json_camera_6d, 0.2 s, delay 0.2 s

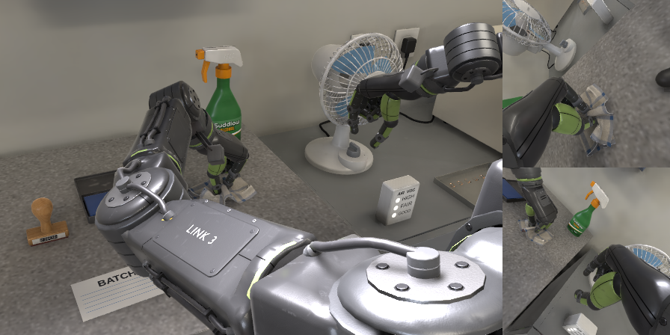R 196 -58 835, -15 78 61, -64 -55 54, 16, tips 15 25 125, 15 69 125, 6 43 74, -10 41 66, -22 39 60. L -53 36 920, -15 76 63, -83 25 -50, 0, tips 14 -37 125, 17 -51 126, 6 -45 62, -10 -43 56, -22 -42 51. Camera 531, 4 -85 -52
{"right": {"position": [0.196, -0.058, 0.835], "rotation": [-0.756, 0.311, -0.576, -0.638, -0.546, 0.542], "gripper": 0.016, "thumb": [0.015, 0.025, 0.125], "index": [0.015, 0.069, 0.125], "middle": [0.006, 0.043, 0.074], "ring": [-0.010, 0.041, 0.066], "little": [-0.022, 0.039, 0.060]}, "left": {"position": [-0.053, 0.036, 0.920], "rotation": [0.539, 0.602, -0.589, -0.828, 0.251, -0.501], "gripper": 0.000, "thumb": [0.014, -0.037, 0.125], "index": [0.017, -0.051, 0.126], "middle": [0.006, -0.045, 0.062], "ring": [-0.010, -0.043, 0.056], "little": [-0.022, -0.042, 0.051]}}

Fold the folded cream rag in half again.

{"right": {"position": [0.194, -0.058, 0.836], "rotation": [-0.756, 0.312, -0.576, -0.639, -0.545, 0.543], "gripper": 0.017, "thumb": [0.015, 0.025, 0.125], "index": [0.015, 0.069, 0.125], "middle": [0.006, 0.043, 0.074], "ring": [-0.010, 0.040, 0.066], "little": [-0.021, 0.039, 0.060]}, "left": {"position": [-0.054, 0.017, 0.907], "rotation": [0.544, 0.595, -0.591, -0.829, 0.271, -0.490], "gripper": 0.000, "thumb": [0.017, -0.055, 0.119], "index": [0.020, -0.035, 0.119], "middle": [0.006, -0.045, 0.063], "ring": [-0.010, -0.043, 0.056], "little": [-0.021, -0.041, 0.051]}}
